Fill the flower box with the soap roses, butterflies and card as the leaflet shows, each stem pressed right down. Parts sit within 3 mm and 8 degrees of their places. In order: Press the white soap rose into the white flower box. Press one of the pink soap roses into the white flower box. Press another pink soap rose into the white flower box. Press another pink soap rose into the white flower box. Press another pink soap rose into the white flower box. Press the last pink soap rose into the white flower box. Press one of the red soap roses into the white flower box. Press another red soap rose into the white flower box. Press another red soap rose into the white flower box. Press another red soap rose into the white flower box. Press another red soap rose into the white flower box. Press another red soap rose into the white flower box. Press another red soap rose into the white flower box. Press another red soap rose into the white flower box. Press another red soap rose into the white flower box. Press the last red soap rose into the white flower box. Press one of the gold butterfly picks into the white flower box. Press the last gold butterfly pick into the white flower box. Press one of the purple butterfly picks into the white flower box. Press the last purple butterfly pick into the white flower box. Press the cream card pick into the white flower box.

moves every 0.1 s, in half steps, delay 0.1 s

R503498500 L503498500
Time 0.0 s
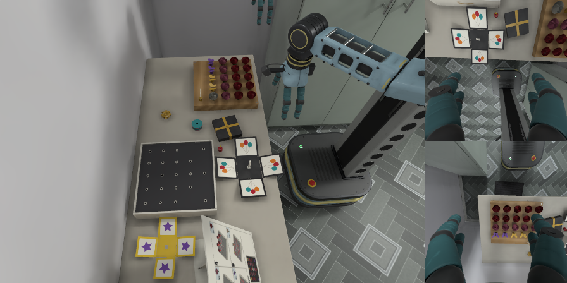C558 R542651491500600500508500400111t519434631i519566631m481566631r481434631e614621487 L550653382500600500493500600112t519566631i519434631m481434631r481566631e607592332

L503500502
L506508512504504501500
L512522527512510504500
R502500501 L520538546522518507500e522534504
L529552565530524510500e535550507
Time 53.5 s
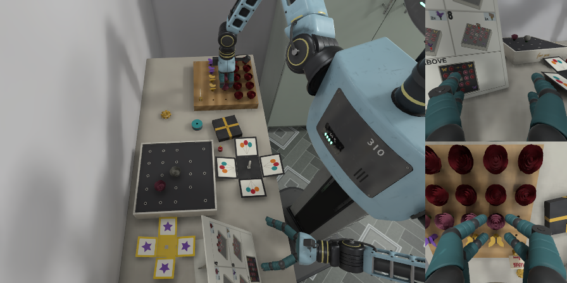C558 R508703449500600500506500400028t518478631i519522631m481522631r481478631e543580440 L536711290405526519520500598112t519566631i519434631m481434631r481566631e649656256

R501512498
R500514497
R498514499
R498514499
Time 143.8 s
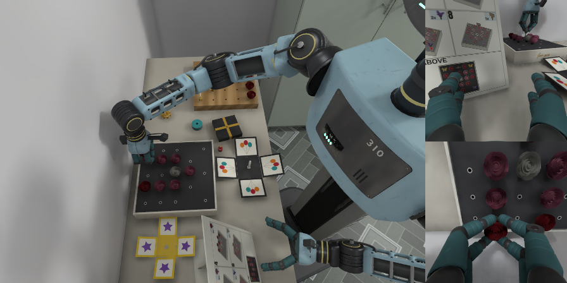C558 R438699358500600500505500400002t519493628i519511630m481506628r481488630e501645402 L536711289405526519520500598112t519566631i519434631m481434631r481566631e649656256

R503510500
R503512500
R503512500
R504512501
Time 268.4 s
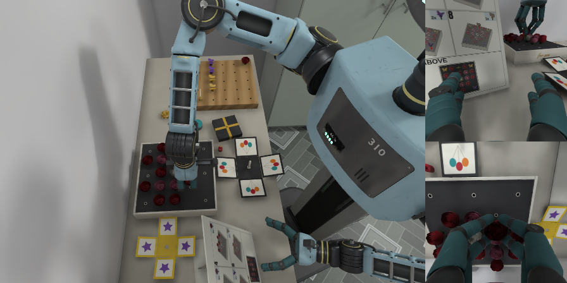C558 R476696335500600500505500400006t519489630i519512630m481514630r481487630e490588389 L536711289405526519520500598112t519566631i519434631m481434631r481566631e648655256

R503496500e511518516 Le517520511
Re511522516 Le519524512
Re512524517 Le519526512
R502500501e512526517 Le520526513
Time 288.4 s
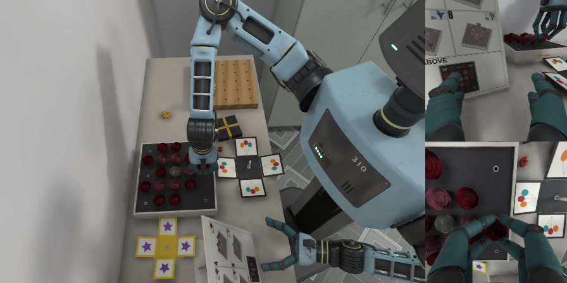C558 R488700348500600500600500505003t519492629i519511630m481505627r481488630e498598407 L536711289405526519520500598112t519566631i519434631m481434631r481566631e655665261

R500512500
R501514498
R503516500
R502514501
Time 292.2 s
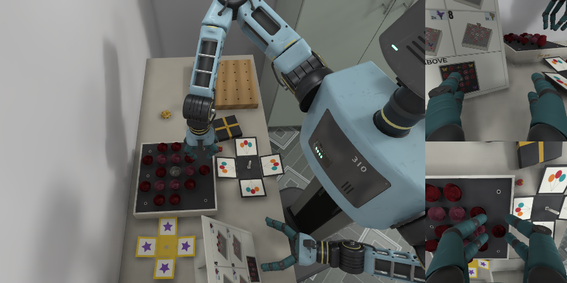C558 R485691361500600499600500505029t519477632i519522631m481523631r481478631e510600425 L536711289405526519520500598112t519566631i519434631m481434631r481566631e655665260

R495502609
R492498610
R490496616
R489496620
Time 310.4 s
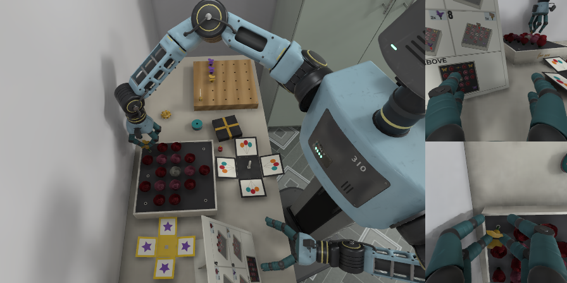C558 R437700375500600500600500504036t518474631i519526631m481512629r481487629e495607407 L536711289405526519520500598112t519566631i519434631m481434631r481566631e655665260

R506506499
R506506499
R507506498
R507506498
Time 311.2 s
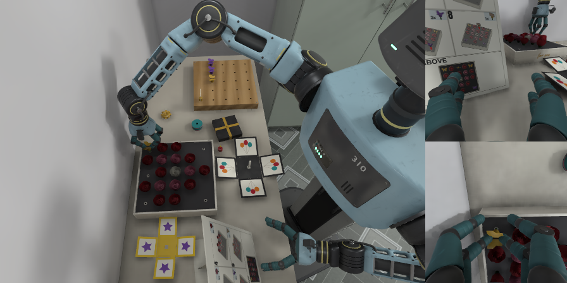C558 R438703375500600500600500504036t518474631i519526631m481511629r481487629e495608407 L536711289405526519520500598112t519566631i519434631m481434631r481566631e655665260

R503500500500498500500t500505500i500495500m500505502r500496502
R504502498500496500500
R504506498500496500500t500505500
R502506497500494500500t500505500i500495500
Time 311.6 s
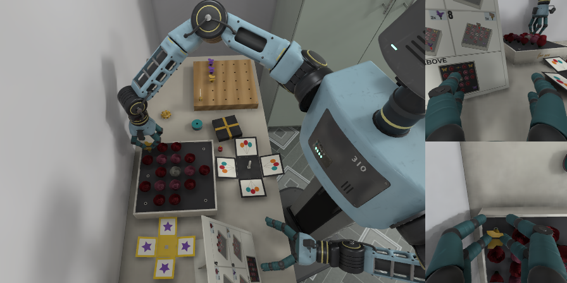C558 R438703375500600500600500505028t518478631i519522631m481515630r481484631e495608407 L536711289405526519520500598112t519566631i519434631m481434631r481566631e655665260

R501506498t500505500i500495500
R503506500t500505500m500501501r500499500
R503508500t500505500i500495500
R503508500t500505500i500496500
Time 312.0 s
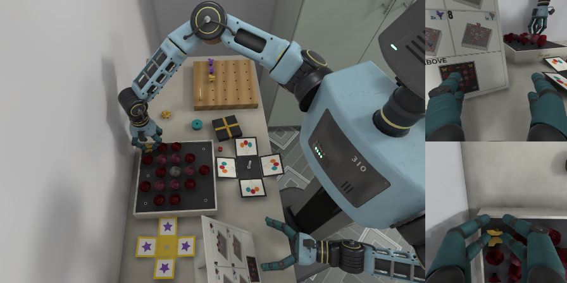C558 R438704375500600500600500508017t518484631i519517631m481517631r481483631e494609407 L536711289405526519520500598112t519566631i519434631m481434631r481566631e655665260

R501506498t500505500i500496500
R501506498t500505500i500496500
R503506500t500505500i500496500m500501500
R503508500t500505500i500496500
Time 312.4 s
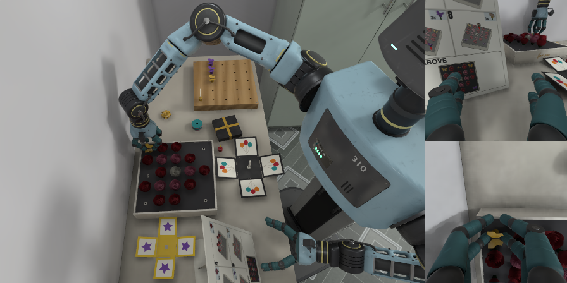C558 R438706375500600500600500508006t518490631i519513631m481516631r481482631e494609406 L536711289405526519520500598112t519566631i519434631m481434631r481566631e655665260

R503510500t500505500i500495500
R503510500
R503512500i500495500
R503498500500500500500t500503499i500497499m500499500r500503499
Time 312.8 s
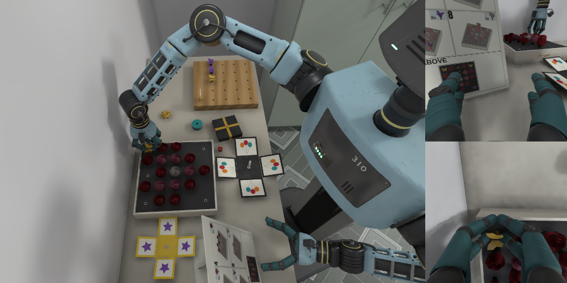C558 R438706375500600499600500508000t518495631i519509631m481514630r481482631e494610406 L536711289405526519520500598112t519566631i519434631m481434631r481566631e655665260

Rt500509495i500486493m500489496r500514495
Rt500516491i500477487m500479490r500524489
Rt500519489i500473483m500475487r500527486
Rt500518490
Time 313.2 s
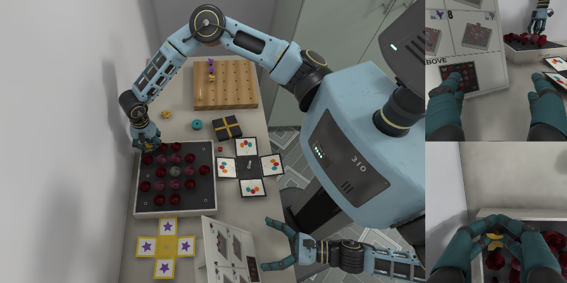C558 R438707375501600499600499508000t518496630i519507631m481512630r481486630e494610406 L536711289405526519520500598112t519566631i519434631m481434631r481566631e655665260

hold
Rt500517490r500525487
hold
R503502500
R503504500
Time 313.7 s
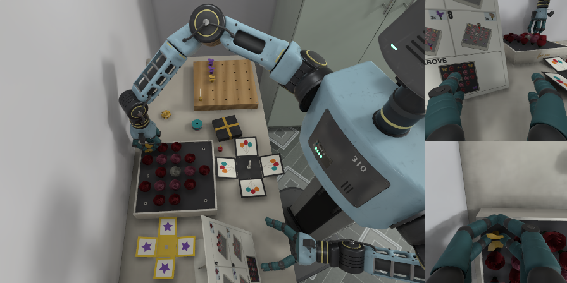C558 R438706375501600499600499508000t518497630i519507631m481511630r481486630e494610406 L536711289405526519520500598112t519566631i519434631m481434631r481566631e655665260

R503506500
R503508500
R503510500
R503512500
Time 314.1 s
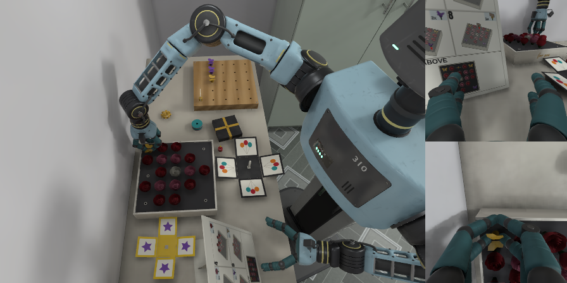C558 R438707375500600500600500507000t518497630i519507630m481511629r481486630e493610406 L536711289405526519520500598112t519566631i519434631m481434631r481566631e655665260

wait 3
R503506500
R503500500
hold
hold
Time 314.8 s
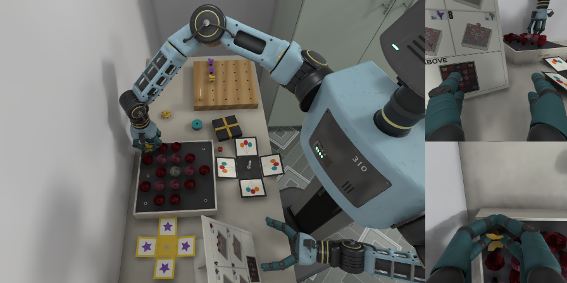C558 R438707375500600500600500507000t518497630i519507630m481511629r481486630e494610406 L536711289405526519520500598112t519566631i519434631m481434631r481566631e655665260

R503500500
R503498500
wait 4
Rt500510495i500482490m500484493r500518492
Rt501500500i500500499m500501500r500495499
Rt500501500i500499500m500499500
Rt500501500i500499500
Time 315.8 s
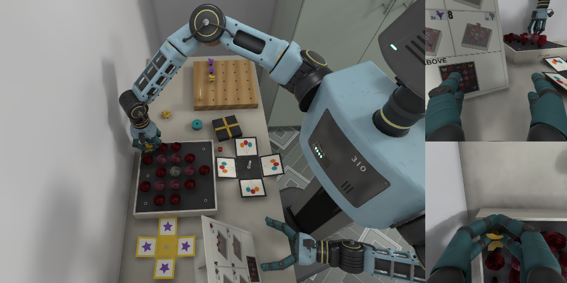C558 R438707375501600499600499508000t518496630i519508631m481512630r481485630e494610406 L536711289405526519520500598112t519566631i519434631m481434631r481566631e655665260

Rm500499500r500495499
Rr500493500
Rr500492501
Rr500493501
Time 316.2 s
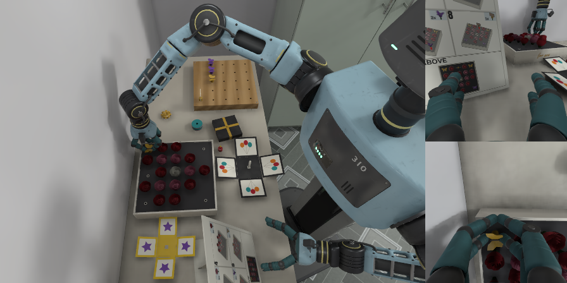C558 R438706375501600499600499508000t519496631i519509631m481512630r481479629e494610406 L536711289405526519520500598112t519566631i519434631m481434631r481566631e655665260

Rm500499500
Rm500499500
Rm500499500
Rm500500499
Rm500500499
Rm500499500
R503498500m500500501
R506494499m500500501
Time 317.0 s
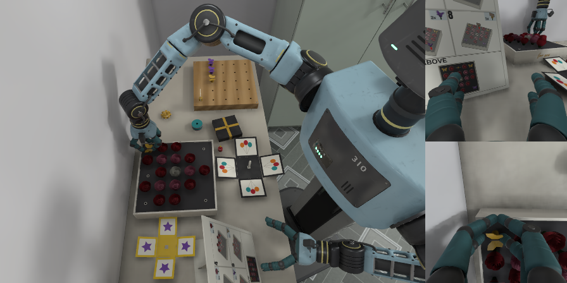C558 R438706375501600499600499508000t519496631i519509631m481512630r481472630e494610406 L536711289405526519520500598112t519566631i519434631m481434631r481566631e655665260

R508492499m500500499
R510488500m500500499
R509482502
R506474502
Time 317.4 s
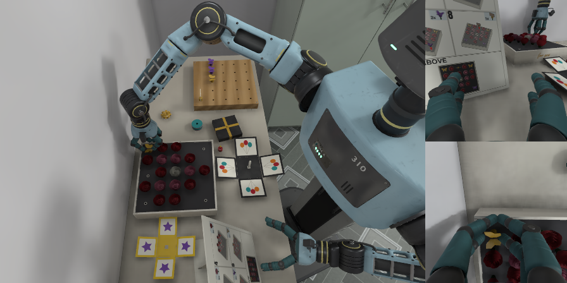C558 R439705375501600499600499508000t519496631i519509631m481512630r481472630e494609407 L536711289405526519520500598112t519566631i519434631m481434631r481566631e655665260

R503468500m500500501
R501464498r500500501
R501464498
R501468498r500500501
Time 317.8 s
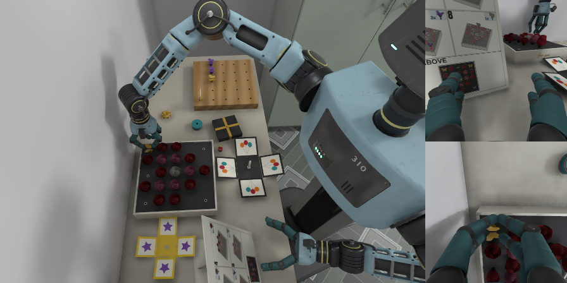C558 R439699375500600499600500508000t519496631i519509631m481512630r481472630e496605408 L536711289405526519520500598112t519566631i519434631m481434631r481566631e655665260

R503478500
hold
hold
hold
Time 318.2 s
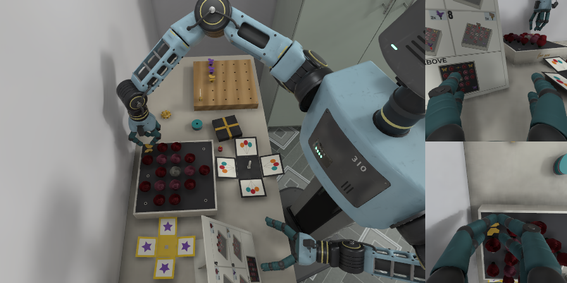C558 R439697375501600499600499508000t519496631i519509631m481512630r481472631e497604409 L536711289405526519520500598112t519566631i519434631m481434631r481566631e655665260

R510498510t500490500i500507500m500505501r500512500
R519496525t500483500i500515500m500513501r500504500
R531494541t500482500
R543492556t500488500
R554492571498502499500
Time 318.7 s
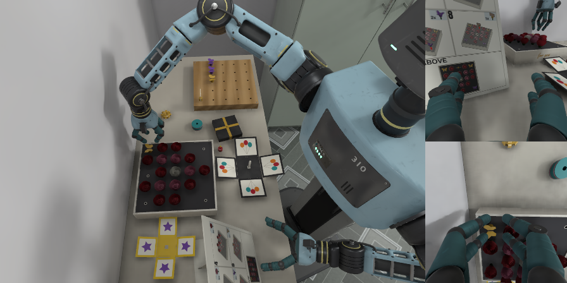C558 R442696380500600499600500508026t519479631i519522631m481522632r481477631e501603415 L536711289405526519520500598112t519566631i519434631m481434631r481566631e655665260

R564490584r500499500
R568492592498502499500e588536600
R571494592498500499500e594538592
R574498594e587500561
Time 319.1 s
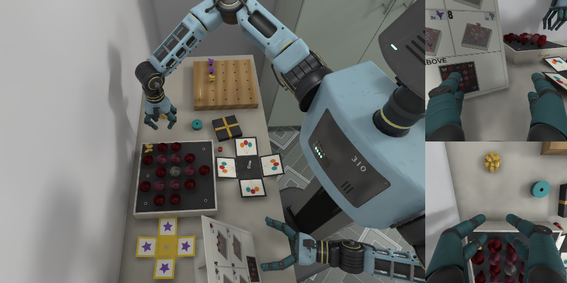C558 R453694395500600498600500506032t519475631i519524631m481525632r481476631e515608432 L536711289405526519520500598112t519566631i519434631m481434631r481566631e655665260

R575498600498498499500
R576496608
R577494609500502497500
R577494609
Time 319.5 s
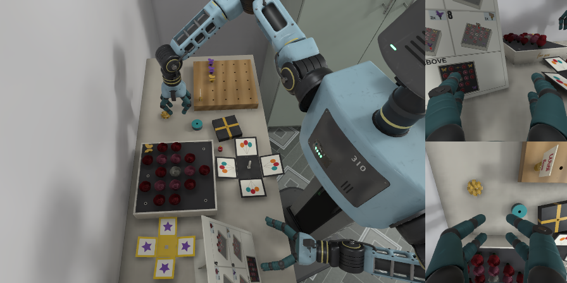C558 R465694412500600496600501508032t519475631i519524631m481525632r481476631e528599436 L536711289405526519520500598112t519566631i519434631m481434631r481566631e656665260

R576494608500502497500
R575494610498502499500
R573492611
R575494613
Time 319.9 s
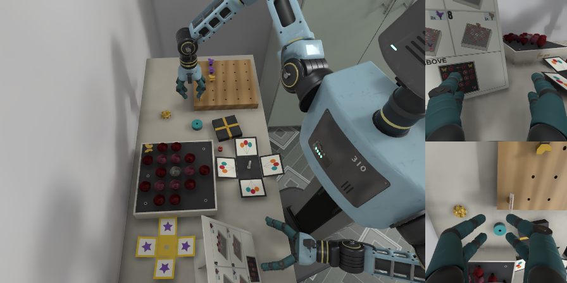C558 R476694429500600495600500507032t519475631i519524631m481525632r481476631e537593436 L536711290405526519520500598112t519566631i519434631m481434631r481566631e656665260

R576498611500502500500
R572508603
R565522590
R546538565500500497500
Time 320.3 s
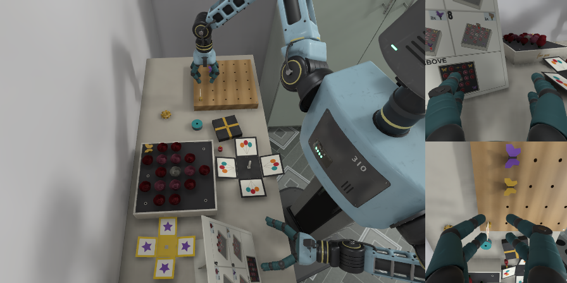C558 R489694448500600493600501506032t519475631i519524631m481525632r481476631e547591437 L536711290405526519520500598112t519566631i519434631m481434631r481566631e656665260

R525550537
R509550514
R502540504
R502524501
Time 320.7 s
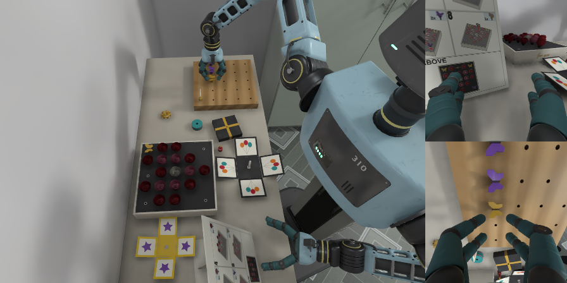C558 R495703457501600493600500506032t519475631i519524631m481525632r481476631e546596440 L536711290405526519520500598112t519566631i519434631m481434631r481566631e656665261

hold
R501502498
hold
hold
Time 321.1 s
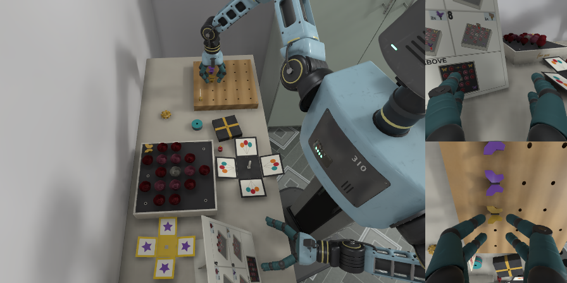C558 R495705457501600493600499506032t519475631i519524631m481525632r481476631e545597440 L536711290405526519520500598112t519566631i519434631m481434631r481566631e656665260

R500498497
hold
R498498496
hold
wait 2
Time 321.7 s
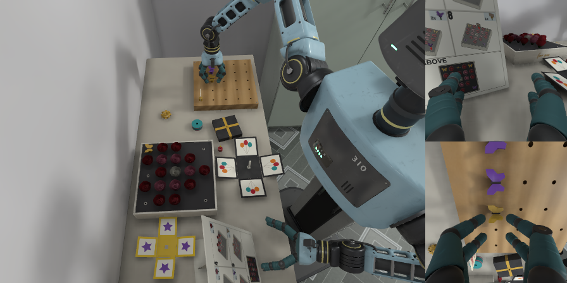C558 R495705457501600493600499506032t519475631i519524631m481525632r481476631e545597440 L536711290405526519520500598112t519566631i519434631m481434631r481566631e656665261

hold
R498502499
R498506499
R498510499
R500512500
R500512500
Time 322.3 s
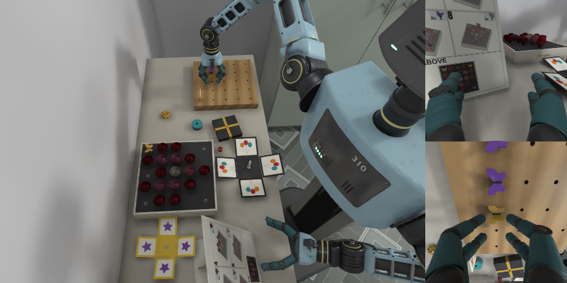C558 R494706457501600493600499506032t519475631i519524631m481525632r481476631e544598441 L536711290405526519520500598112t519566631i519434631m481434631r481566631e656665261

R501512498
R500512497
R500510497
R501510498
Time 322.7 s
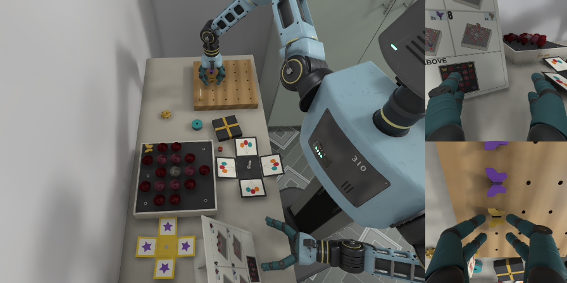C558 R494709457501600493600499506032t519475631i519524631m481525632r481476631e543599441 L536711290405526519520500598112t519566631i519434631m481434631r481566631e656665261

R501512498
hold
R498504499
hold
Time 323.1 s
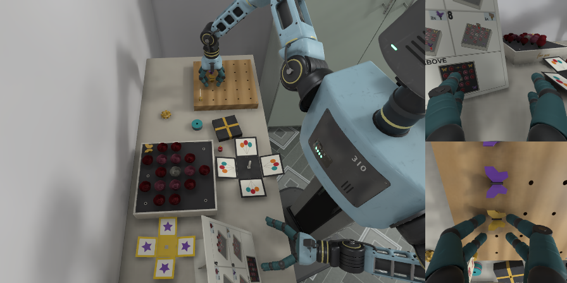C558 R494710457501600493600499506032t519475631i519524631m481525632r481476631e543600441 L536711290405526519520500598112t519566631i519434631m481434631r481566631e656665261

hold
R501500498
Rt500504500i500496500m500495500r500503500
Rt500505500i500494500m500494500r500505500
Rt500505500m500494500
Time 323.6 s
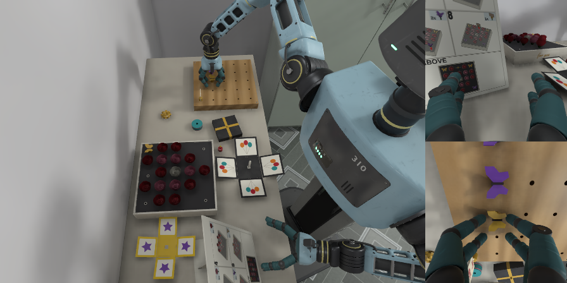C558 R494711457501600493600499506027t519478631i519521631m481522632r481478631e542600441 L536711290405526519520500598112t519566631i519434631m481434631r481566631e656665261

Rt500505500i500494500m500494500r500505500
Rt500505500i500494500m500494500r500505500
Rt500505500i500494500m500494500r500505500
Rt500505500i500494500m500494500r500505500
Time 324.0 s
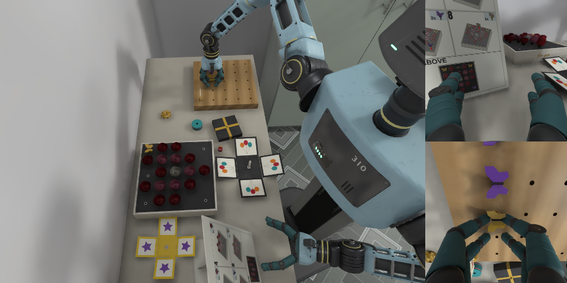C558 R494711457501600493600499506015t519484631i519515631m481516632r481483631e542600441 L536711290405526519520500598112t519566631i519434631m481434631r481566631e656665261

Rt500505500i500494500m500494500r500505500
Rt500500499i500499499m500494499r500505500
Rm500494500r500505500
Rm500494500r500505500
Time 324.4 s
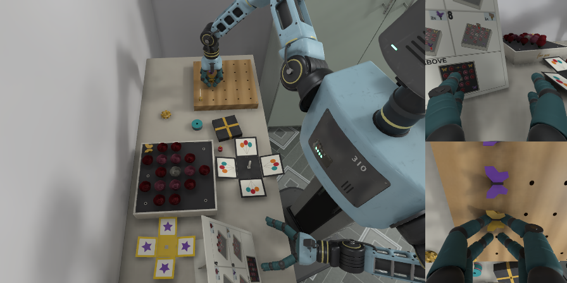C558 R494711457501600493600499506012t519485631i519514632m481509631r481488631e542600441 L536711290405526519520500598112t519566631i519434631m481434631r481566631e656665261

Rm500496500r500505500
Rt500499500r500505500
Rt500501500i500496499m500496498r500503499
Rt500505498i500490496m500490495r500508495
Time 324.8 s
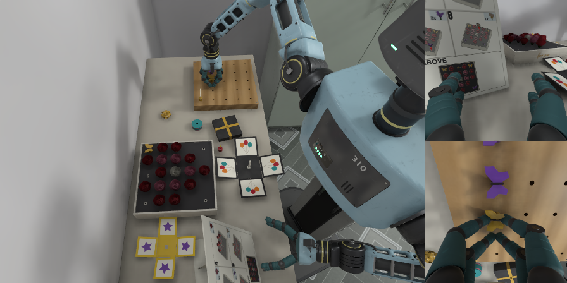C558 R494711457501600493600499506013t519484631i519514631m481506632r481492632e542600441 L536711290405526519520500598112t519566631i519434631m481434631r481566631e656665261

R501498498t500505499i500492497m500491496r500507496
R503498500
Rt500504499
R503498500i500492497m500492496
Rt500505498r500508497
